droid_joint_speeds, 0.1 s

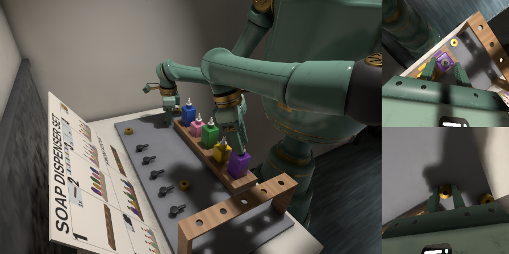R joints 8 19 1 99 67 -131 69, 379 -345 26, 0 0 -100, -34 -94 0, 29. L joints 76 8 -96 91 -139 127 -11, 336 39 151, -25 31 -92, 78 62 0, 45. Torso joints 453. Base. Camera 687 368 493, -42 -73 -54, -88 48 4

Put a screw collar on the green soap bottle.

[0.00, 0.00, 0.00, 0.00, 0.00, 0.00, 0.00, 1.00, 0.12, 0.01, 0.03, 0.08, 0.08, 0.08, 0.00, 0.59, 0.000, 0.000, 0.000, 0.00]
